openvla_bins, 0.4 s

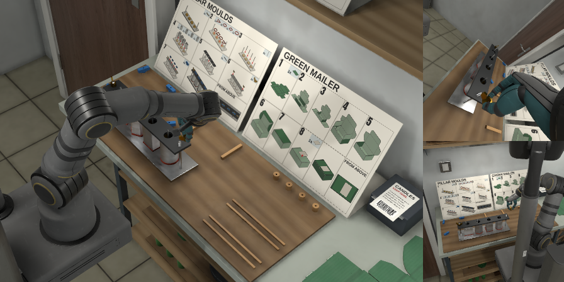R -67 -16 1659, 0 70 72, -42 -65 64, 6, tips 14 26 105, 14 50 105, 5 38 52. Base. Camera 1349, 1 -70 -71

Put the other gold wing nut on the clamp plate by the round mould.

120 132 147 127 122 121 0 128 128 128 128 128 128 128 128 128 128 128 128
